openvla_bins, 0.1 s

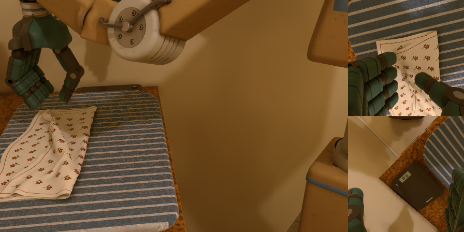R -91 -274 1067, 2 89 46, -62 37 -69, 156, tips 0 -96 181, 43 93 184, 14 93 184, -14 93 184, -43 93 184. L -284 -56 869, 2 89 46, 99 3 -10, 31, tips 0 30 180, 43 -27 183, 14 -27 183, -14 -27 183, -43 -27 183. Camera 515, -1 -89 -46

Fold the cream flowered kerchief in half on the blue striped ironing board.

128 128 128 128 128 128 255 128 128 128 128 128 128 128 128 128 128 128 128 128 128 128 128 128 128 128 128 128 53 128 128 128 128 128 128 128 128 128 128 128 128 128 128 128
